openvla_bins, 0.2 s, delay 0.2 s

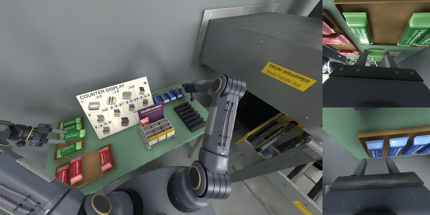R 163 -141 923, -32 0 95, -89 34 -30, 57. L -569 174 629, 61 34 72, -35 -70 63, 49. Base. Camera 1533, 0 -66 -75

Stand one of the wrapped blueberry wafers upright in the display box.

128 128 128 128 128 128 132 168 116 116 129 140 159 91 128 128 128
